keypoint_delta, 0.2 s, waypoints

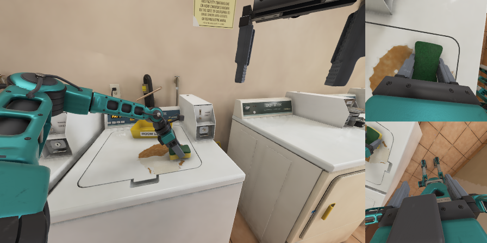R 138 0 181, 0 100 0, 83 0 -55, 94. L -13 329 478, 49 87 10, 20 0 -98, 55. Camera 1268, 0 36 93, 100 0 0

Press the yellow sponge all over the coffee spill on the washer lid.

R500500500 L499490504499500504501500496
